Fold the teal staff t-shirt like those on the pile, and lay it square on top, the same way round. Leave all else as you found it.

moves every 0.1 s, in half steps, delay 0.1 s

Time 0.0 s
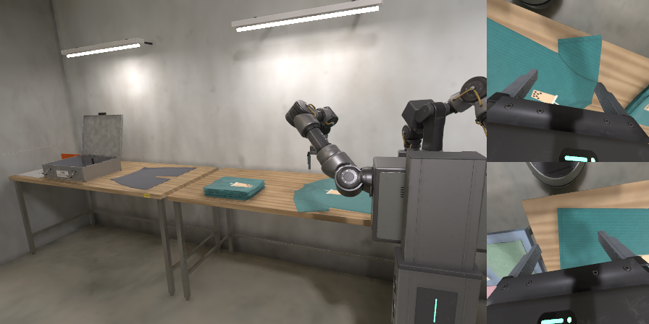C513 R688614600500600500406500535110e718516544 L595610648500600500406500535110e559531597

hold
E510497
E534490
E568480
E600470
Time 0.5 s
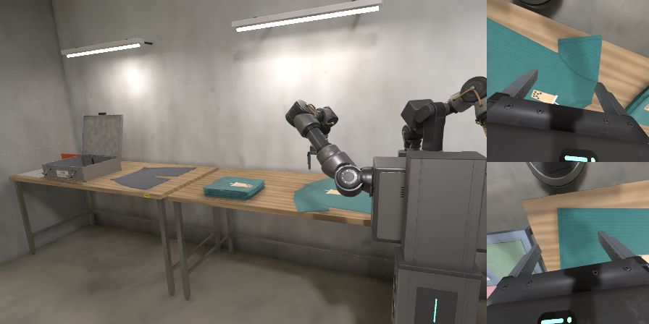C513 R688614600500600500406500535110e718516544 L595610648500600500406500535110e559531597

E620464
E623463
E608467
E577477
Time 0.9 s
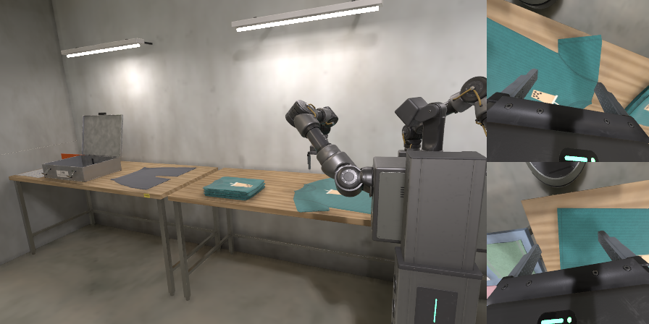C513 R688614600500600500406500535110e718516544 L595610648500600500406500535110e559531597

hold
hold
hold
hold
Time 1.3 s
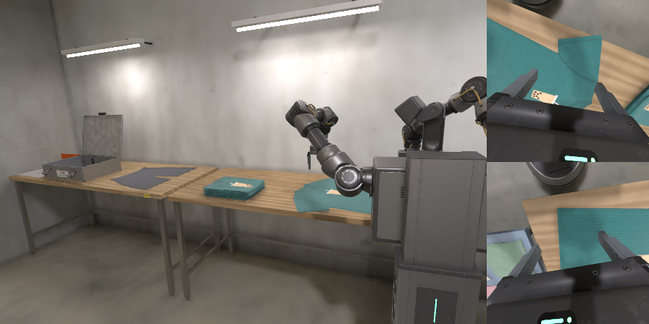C513 R688614600500600500406500535110e718516544 L595610648500600500406500535110e559531597

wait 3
R500496500 L500496500
R500486500e500486500 L500486500e500486500
R500472500e500472500 L500472500e500472500
R500458500e500458500 L502456499e500458500
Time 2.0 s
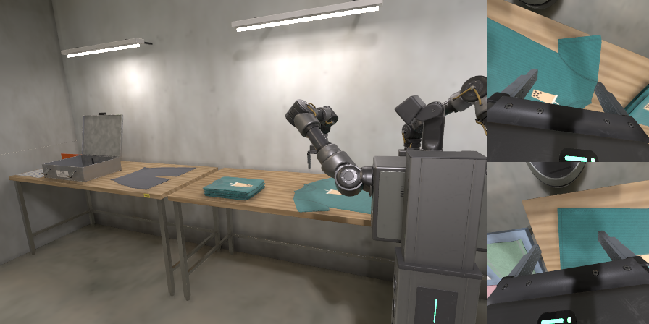C513 R688611600500600500406500535110e718514544 L595607648500600500406500535110e559528596

R500446497e500452497 L500446497e503450497
R502440499e501448494 L502440499e503446497
R500446500e500450497 L500446500e502450499
R500454500e498454501 L500454500e500454500
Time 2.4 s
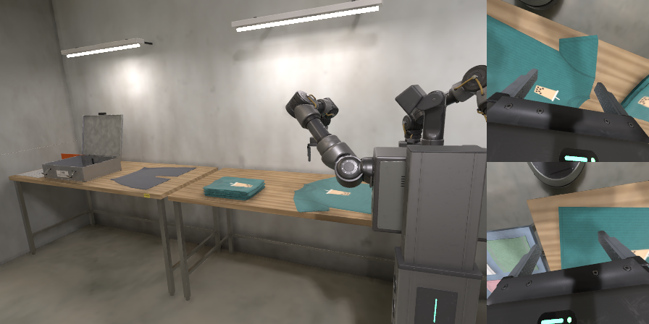C513 R688600600500600500406500535110e718504544 L595596648500600500406500535110e560519596

R500458500e498456501 L500458500e498456501
R500456500e500456500 L500458500e498456501
R500454500e500456500 L500454500e500456500
R500454500e500454500 L500452500e502454499
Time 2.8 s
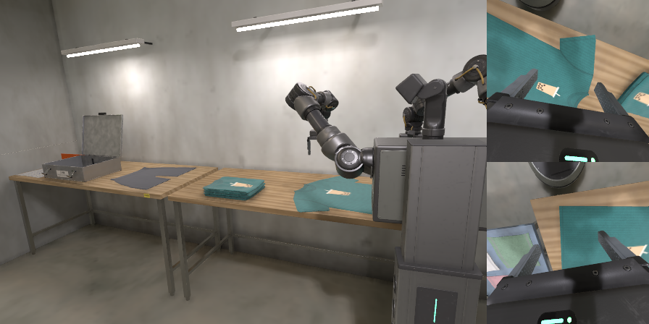C513 R688591600500600500406500535110e718495544 L595588648500600500406500535110e560510596

R502456499e500454500 L500454500e500454500
R502456499e500456500 L502456499e498456501
R500460500e501458502 L500462500e498458501
R500470500e501464507 L500472500e495464504
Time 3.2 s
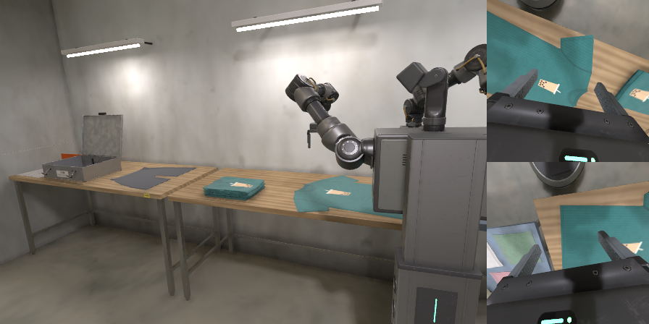C513 R688583600500600500406500535110e718486544 L595579648500600500406500535110e560501596

L500486500
hold
L500500500
R500498500
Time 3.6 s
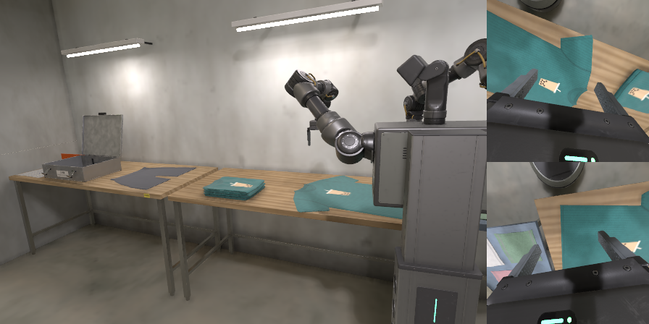C513 R688581600500600500406500535110e718484545 L595578648500600500406500535110e559499597

hold
hold
B500500502
B500500507
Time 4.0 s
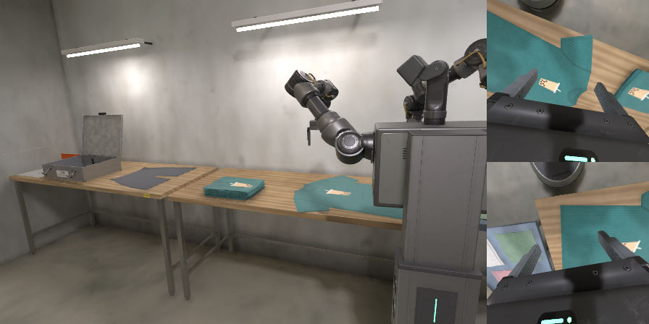C513 R688581600500600500406500535110e718484545 L595577648500600500406500535110e559499596

B501500515
B501500523
L497500500 B501500531
R497498500 L496500498 B501500539
